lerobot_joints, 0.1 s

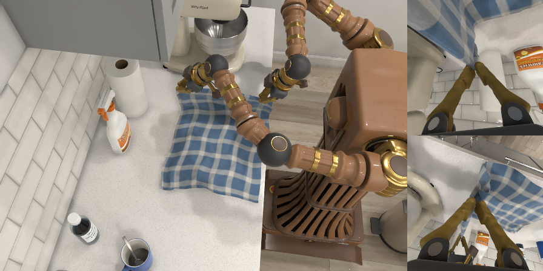R joints 119 17 85 116 97 91 -84, 386 -34 136, 34 -13 -93, 0 99 -14, 2. L joints 98 4 96 60 -110 -70 53, 666 -36 141, 57 -19 -80, 14 98 -14, 2. Torso joints 360. Camera 487 723 1118, 7 -51 -86, -99 -14 0
{"right_j1.pos": 119.0, "right_j2.pos": 16.7, "right_j3.pos": 84.5, "right_j4.pos": 116.3, "right_j5.pos": 96.8, "right_j6.pos": 91.3, "right_j7.pos": -83.7, "right_grip.pos": 2, "left_j1.pos": 98.0, "left_j2.pos": 4.2, "left_j3.pos": 95.9, "left_j4.pos": 59.8, "left_j5.pos": -109.8, "left_j6.pos": -69.9, "left_j7.pos": 52.9, "left_grip.pos": 2, "t1.pos": 360.0}

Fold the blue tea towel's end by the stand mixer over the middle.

{"right_j1.pos": 118.9, "right_j2.pos": 16.4, "right_j3.pos": 84.4, "right_j4.pos": 116.2, "right_j5.pos": 97.1, "right_j6.pos": 91.5, "right_j7.pos": -83.7, "right_grip.pos": 0, "left_j1.pos": 97.8, "left_j2.pos": 4.2, "left_j3.pos": 95.9, "left_j4.pos": 59.5, "left_j5.pos": -110.0, "left_j6.pos": -69.5, "left_j7.pos": 52.9, "left_grip.pos": 5, "t1.pos": 360.0}
